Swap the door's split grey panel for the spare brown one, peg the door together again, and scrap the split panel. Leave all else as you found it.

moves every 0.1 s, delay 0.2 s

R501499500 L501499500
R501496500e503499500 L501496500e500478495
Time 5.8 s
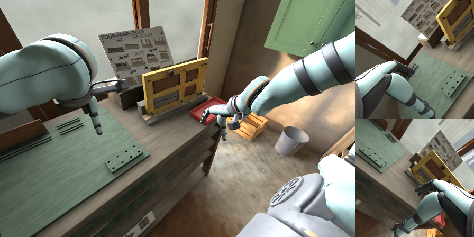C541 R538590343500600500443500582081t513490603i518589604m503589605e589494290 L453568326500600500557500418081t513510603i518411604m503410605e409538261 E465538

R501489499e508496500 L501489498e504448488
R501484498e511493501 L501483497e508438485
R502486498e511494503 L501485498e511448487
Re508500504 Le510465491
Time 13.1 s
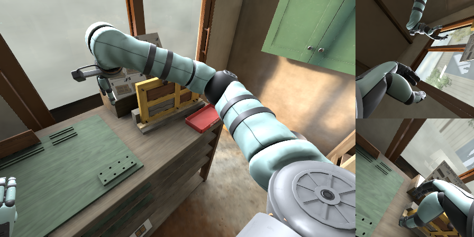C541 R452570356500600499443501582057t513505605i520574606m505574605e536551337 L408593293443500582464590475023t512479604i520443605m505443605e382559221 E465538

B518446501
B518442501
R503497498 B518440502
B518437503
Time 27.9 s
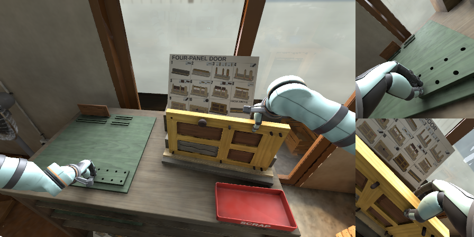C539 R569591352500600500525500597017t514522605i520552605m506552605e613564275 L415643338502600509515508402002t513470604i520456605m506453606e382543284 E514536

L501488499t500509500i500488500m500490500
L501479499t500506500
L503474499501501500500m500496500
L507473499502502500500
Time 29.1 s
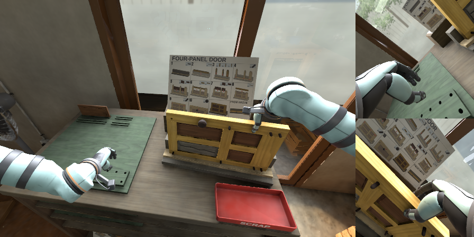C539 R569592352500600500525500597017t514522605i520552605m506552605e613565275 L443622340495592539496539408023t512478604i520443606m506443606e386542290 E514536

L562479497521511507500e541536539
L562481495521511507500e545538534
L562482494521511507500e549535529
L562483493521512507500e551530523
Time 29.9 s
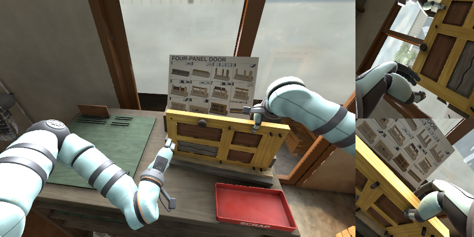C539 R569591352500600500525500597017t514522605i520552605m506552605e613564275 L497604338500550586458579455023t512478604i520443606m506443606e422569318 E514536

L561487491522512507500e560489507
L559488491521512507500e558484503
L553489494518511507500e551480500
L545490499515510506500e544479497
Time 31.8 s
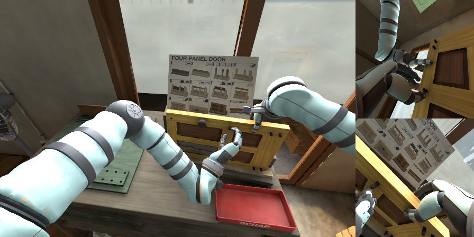C539 R569591352500600500525500597017t514522605i520552605m506552605e612564275 L547594344525500597438577516023t512478604i520443606m506443606e471557320 E514536

L502499515
L502498514t500495500i499506500m500506500
L501498508t500496500i499506500m500506500
L500498503t500496500i500506500m500506500
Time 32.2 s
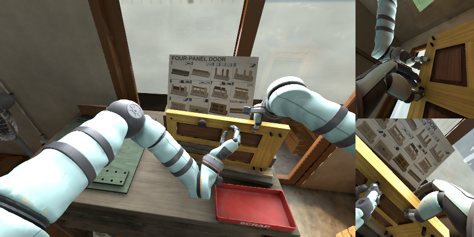C539 R569591352500600500525500597017t514522605i520552605m506552605e612564275 L547594349525500597438577516014t512475604i520448606m506448606e472557320 E514536

L499498500t500496500i500506499m500506499
Lt500496500i500506499m500506499
Lt500495500m500501500
Lt500498499i500501500m500502499
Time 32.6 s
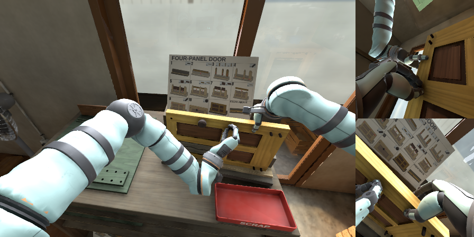C539 R569591352500600500525500597017t514522605i520552605m506552605e612564275 L548593350525500597438577516003t513470605i520455605m506454606e472556320 E514536

Lt500497499
Lm499503498
L499499498
L497499491
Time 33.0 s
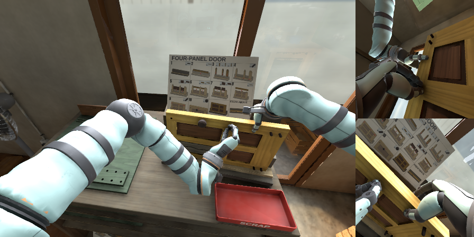C539 R569591352500600500525500597017t514522605i520552605m506552605e612564275 L548594350525500597438577516001t513469605i520456605m506454606e472556320 E514536

L495498483e499501500
L494498479
L493498476
L489499472499499500500
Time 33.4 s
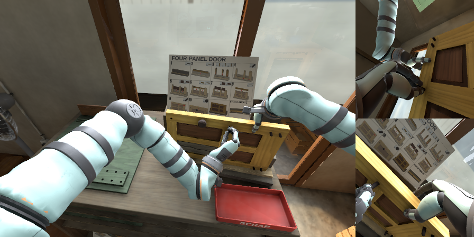C539 R569591352500600500525500597017t514522605i520552605m506552605e612564275 L547594347525500597438577516001t513469605i520456605m505455605e471557320 E514536

L485500472498498499500e490512502
L478502481495496498500e484513503
L469504492490494496500e474515504
L458506500485492494500e461516504
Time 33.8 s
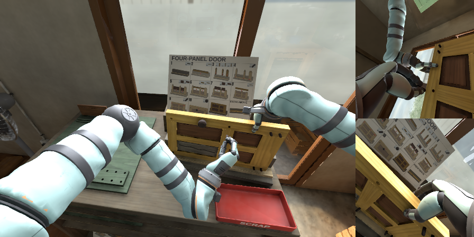C539 R569591352500600500525500597017t514522605i520552605m506552605e612564275 L541594334523503597438577512001t513469605i520456605m505455605e468560321 E514536

L450508504481489494500i499501499m500501500e452517502
L444508507479488493500e447516498
L441509508478487492500e443511495
L441510508478487492500m500503499e444506491
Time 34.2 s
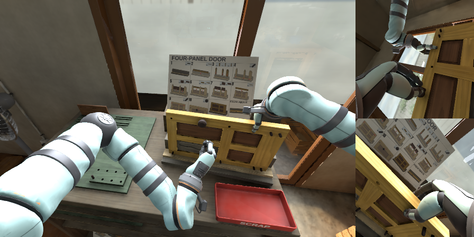C539 R569591352500600500525500597017t514522605i520552605m506552605e612564275 L522598335511527596444581483001t513469605i520456605m505455605e452567323 E514536

L441510508478487493500e445499487
L441511508478486493500e446490486
L440511507477486493500e448480483
L440512505477487493500e449472479
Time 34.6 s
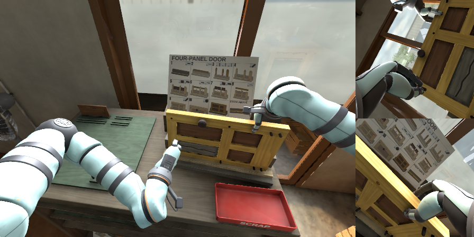C539 R569591352500600500525500597017t514522605i520552605m506552605e613565275 L496604338498558582460574447001t513469605i520456605m505455606e427569319 E514536

L439513504477487493500e452464474
L438514502477486493500e454462468
L438515500477486493500e457463462
L438516498477487493500e463465457
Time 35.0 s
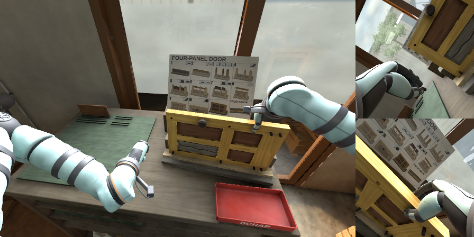C539 R569591352500600500525500597017t514522605i520552605m506552605e613564275 L473610340493580560477557421001t513469605i520456605m505455606e404557310 E514536

L439516497478487493500
L441517496478488493500
L446519496480489494500
L457524496484491495500
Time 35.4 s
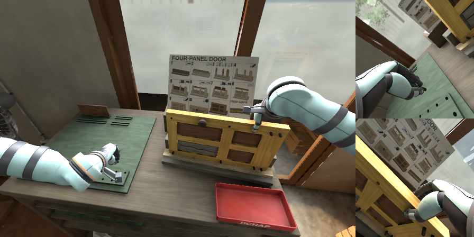C539 R569591352500600500525500597017t514522605i520552605m506552605e613564275 L442620339494597523502523403001t513469605i520456605m505455606e387542291 E514536

L470529497488494496500
L484528499494497498500
L495523499498499500500
L499512498
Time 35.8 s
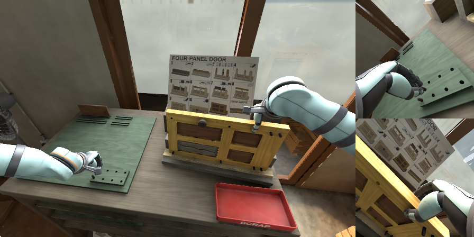C539 R569591352500600500525500597017t514522605i520552605m506552605e613565275 L426630337500600502514502401001t513469605i520456605m505455606e382539281 E514536

hold
hold
hold
hold
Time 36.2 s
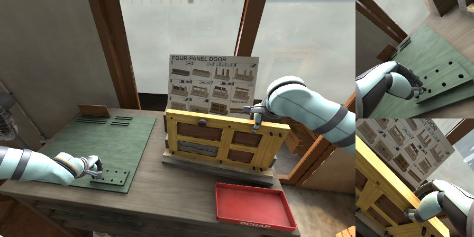C539 R569591352500600500525500597017t514522605i520552605m506552605e613564275 L424637337500600500515500401001t513469605i520456605m505455606e382542284 E514536

hold
L502498499
Lt499497499i500501500
hold
L501499499
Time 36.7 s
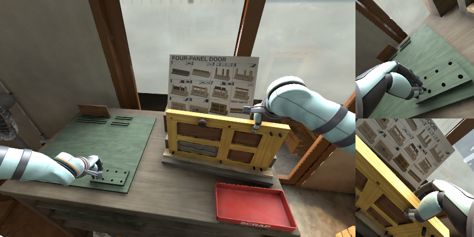C539 R569591352500600500525500597017t514522605i520552605m506552605e613564275 L425637337500600500515500401001t513469605i520456605m505455606e382542284 E514536

hold
hold
L502503498501500503500
L503506498502500505500
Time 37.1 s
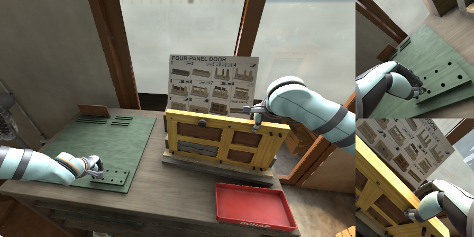C539 R569591352500600500525500597017t514522605i520552605m506552605e613564275 L425637337500600500515500401001t513469604i520456605m505455606e382542284 E514536

L502506499
L501504499501500501500
L500502499
L499500498
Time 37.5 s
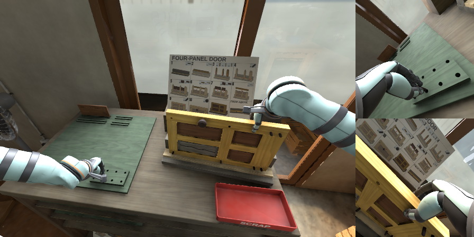C539 R569591352500600500525500597017t514522605i520552605m506552605e613564275 L425640337495600502515503401001t513469604i520456605m505455606e383544287 E514536

L499499497
L501499497
L502499498
L503499500
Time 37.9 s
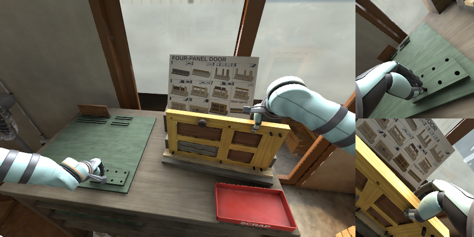C539 R569591352500600500525500597017t514522605i520552605m506552605e613564275 L425640336495600503515503401001t513469604i520456605m505455606e384545287 E514536

L502500501
L500500501e504500505
L499500499
L499501498
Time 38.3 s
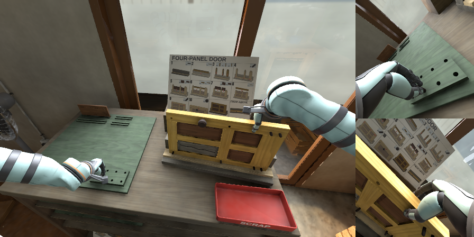C539 R569591352500600500525500597017t514522605i520552605m506552605e613564275 L426641336495600502515503401001t512469604i520456605m505455606e384546288 E514536

L499502498
L500503499
L501503499
L501502499
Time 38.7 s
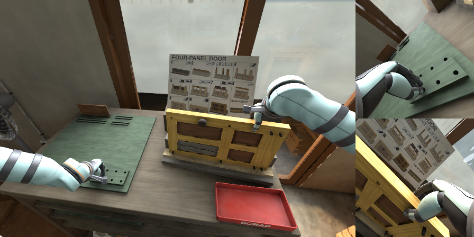C539 R569591352500600500525500597017t514522605i520552605m506552605e613564275 L425642336495600503515503401001t512469604i520456605m505455606e384545288 E514536

hold
hold
hold
Lt499499500m500501500
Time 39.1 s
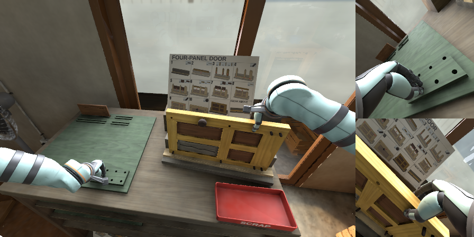C539 R569591352500600500525500597017t514522605i520552605m506552605e613564275 L425643336495600502515503401001t512469604i520456605m505455606e385546289 E514536

L500499498500500501500t500499500i500501500m500501500
Lt500501500i500499500m500499500
L500498499500500500500t500502500i500498500m500498500
Lt500503500i500497500m500497500
L501497499t500503500i500496500m500497500
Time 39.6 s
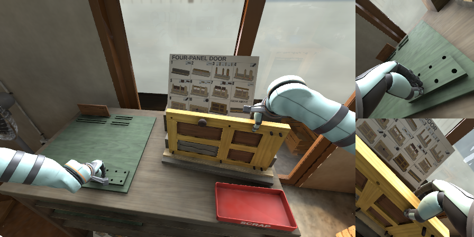C539 R569591352500600500525500597017t514522605i520552605m506552605e613564275 L425643336494600502515503401002t512470605i520456605m505454606e385546289 E514536

L501489499t500508499i500490500m500491499
L501479499i500490500m500491499
L503473499501500500500t500504500
L507472499502501500500
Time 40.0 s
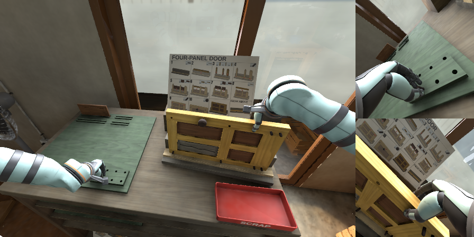C539 R569591352500600500525500597017t514522605i520552605m506552605e613564275 L426641336495600502515503401011t512474605i520451605m505450606e384545288 E514536

L517476500504503502500
L528480501507505504500i500499500
L542479502510508505500
L553475502513510506500e522511534
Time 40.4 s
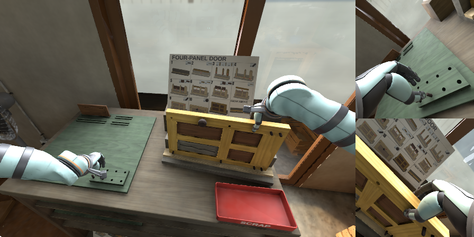C539 R569591352500600500525500597017t514522605i520552605m506552605e613564275 L428631336494600505514506401022t512478604i520444605m505443605e383541285 E514536

L558474502515511507500e530513541
L560474501515511507500e537516543
L561476499516512508500e542521542
L562477497516512508500e549522540
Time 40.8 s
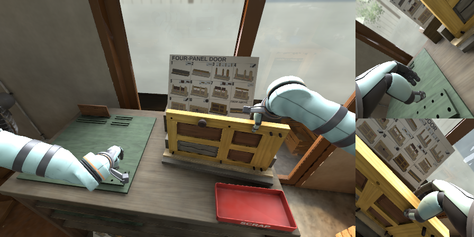C539 R569591352500600500525500597017t514522605i520552605m506552605e613564275 L450621339487596525497525403023t512478605i520443605m505443605e392545299 E514536

L562480495516512508500e554525535
L562483494517513508500e556528528
L563486491517513508500e559530521
L563488489517513508500
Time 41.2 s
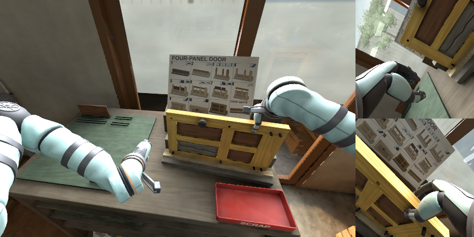C539 R569591352500600500525500597017t514522605i520552605m506552605e613564275 L477611339482585549477545414023t512478605i520443605m505443605e413555315 E514536

L562489488518513508500
L562491487518513508500
L562492486517514508500
L561491487517514508500e561488500
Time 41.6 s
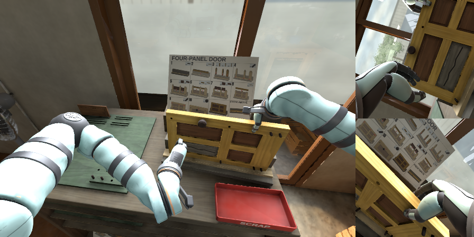C539 R569591352500600500525500597017t514522605i520552605m506552605e612564275 L505605336485567573455561435023t512478605i520443605m505443605e438568322 E514536

L561491487517514508500e562478496
L561492488517514508500e562472491
L561492488517514508500e561469485
L560491488517514508500e559468478
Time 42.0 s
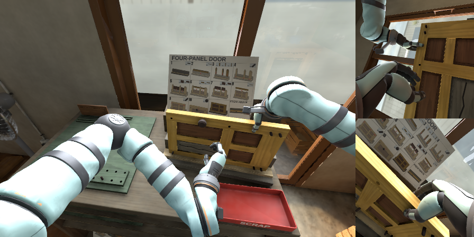C539 R569591352500600500525500597017t514522605i520552605m506552605e612564275 L533601331494544590436567462023t512478605i520443605m505443605e464567321 E514536

L560491489516514509500e554469473
L559491490516513509500e550474468
L553492493514512508500e536487473
L544492498512511506500e521499482
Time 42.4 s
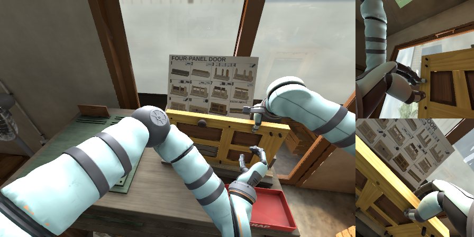C539 R569591352500600500525500597017t514522605i520552605m506552605e612564275 L557598326506522597425565490023t512478605i520443605m505443605e490555312 E514536

L534494511508508505500e510504491
L524496522505506504500e504506497
L514496525503504502500e498507502
L507497523e495507504
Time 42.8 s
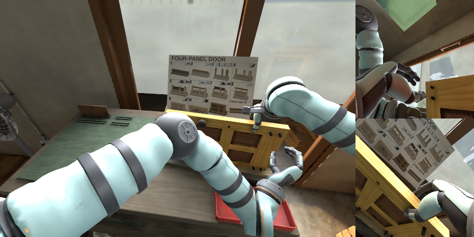C539 R569591352500600500525500597017t514522605i520552605m506552605e612564275 L581594326521502598419556516023t512478605i520443605m505443605e501554303 E514536

L501498514
Rt501518494i498492498m499491496 L498498505
L498498501
hold
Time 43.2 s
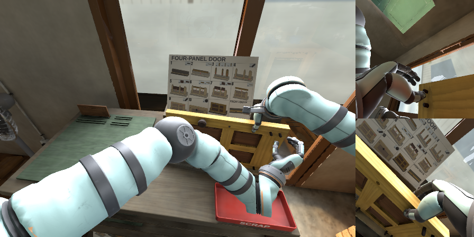C539 R569591352500600500525500597017t514522605i520552605m506552605e612564275 L586594334524500597418554520023t512478605i520443605m505443605e500556303 E514536

hold
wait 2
L497499499
hold
hold
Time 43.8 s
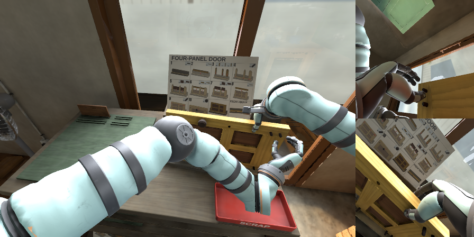C539 R569591352500600500525500597017t513523604i520552606m505552605e612564275 L586594335524500597418554520023t512478605i520443605m505443605e500556304 E514536

hold
L500497507t500494500i500504500m500504500e498504502
L502497514e496507503
L501498513t500495500i500504500m500505500e496507502
